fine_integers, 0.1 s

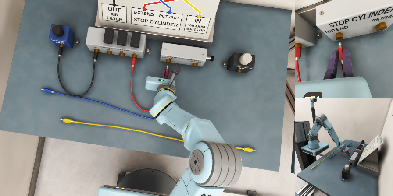R 644 13 47, 79 -1 -62, -1 -100 0, 14. Camera 389 55 1105, 14 2 -99, 14 -99 0
64390,1308,4664,28210,-222,13757,1414

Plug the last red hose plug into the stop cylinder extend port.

64690,1339,4466,28286,-22,13755,39
